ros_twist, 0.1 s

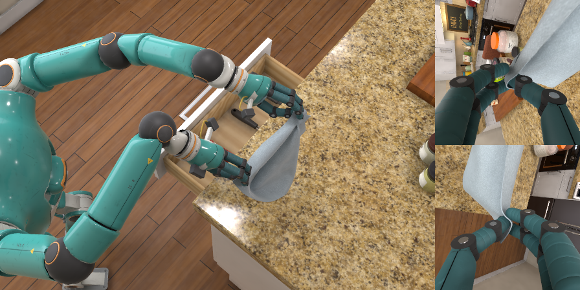R 655 -164 564, 69 -19 -70, 65 -26 71, 0, tips 0 -5 147, 12 6 147, -12 6 148. L 798 -14 564, 84 -33 -42, -44 3 -90, 0, tips 0 7 146, 12 -6 147, -12 -2 147. Camera 581 -570 1591, 3 43 -90, 100 -8 -1

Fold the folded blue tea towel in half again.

right_twist: {linear: {x: 0.054, y: -0.050, z: 0.002}, angular: {x: 0.00, y: 0.00, z: 0.00}}
right_gripper: {position: 0.000}
right_thumb: {thumb_x: 0.000, thumb_y: 0.000, thumb_z: 0.000}
right_index: {index_x: 0.000, index_y: 0.000, index_z: 0.000}
right_middle: {middle_x: 0.000, middle_y: 0.000, middle_z: 0.000}
left_twist: {linear: {x: 0.045, y: -0.056, z: 0.006}, angular: {x: -0.06, y: -0.40, z: 0.03}}
left_gripper: {position: 0.000}
left_thumb: {thumb_x: 0.000, thumb_y: 0.000, thumb_z: 0.000}
left_index: {index_x: 0.000, index_y: 0.000, index_z: 0.000}
left_middle: {middle_x: 0.000, middle_y: 0.000, middle_z: 0.000}
